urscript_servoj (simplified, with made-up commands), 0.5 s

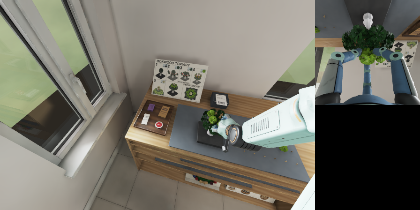R joints 0 18 140 2 -26 -61, 487 0 1003, 69 -1 -72, 37 86 35, 30, tips 0 -22 146, 20 11 146, -21 11 146. Torso joints 320. Base. Head 15 48. Camera 44 230 1570, 65 17 -74, 26 -97 0
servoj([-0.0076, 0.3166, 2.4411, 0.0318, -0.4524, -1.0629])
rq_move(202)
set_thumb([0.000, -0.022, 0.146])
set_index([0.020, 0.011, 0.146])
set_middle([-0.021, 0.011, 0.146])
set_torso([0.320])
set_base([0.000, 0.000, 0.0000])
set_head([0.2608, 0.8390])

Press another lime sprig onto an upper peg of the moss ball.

servoj([-0.0081, 0.3298, 2.4307, 0.0325, -0.4558, -1.0631])
rq_move(228)
set_thumb([0.000, -0.015, 0.143])
set_index([0.012, 0.007, 0.143])
set_middle([-0.011, 0.004, 0.141])
